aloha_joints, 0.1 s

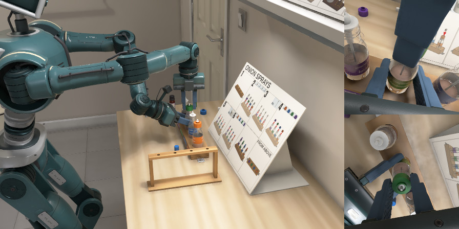R joints 96 9 -102 60 -79 83 151, 564 -39 977, 0 0 -100, 98 -18 0, 26. L joints 88 -3 -121 85 -152 80 -60, 565 -40 913, 87 10 -48, 11 -99 0, 34. Torso joints 413. Base. Camera 301 -1313 1575, 14 89 -44, 98 -17 -4
[1.536, -0.049, -2.110, 1.492, -2.655, 1.393, -1.053, 0.31, 1.676, 0.151, -1.783, 1.051, -1.381, 1.454, 2.632, 0.24, 0.413, 0.000, 0.000, 0.000]

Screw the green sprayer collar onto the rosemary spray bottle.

[1.534, -0.050, -2.110, 1.490, -2.654, 1.393, -1.055, 0.00, 1.680, 0.151, -1.788, 1.050, -1.375, 1.451, 2.794, 0.37, 0.413, 0.000, 0.000, 0.000]
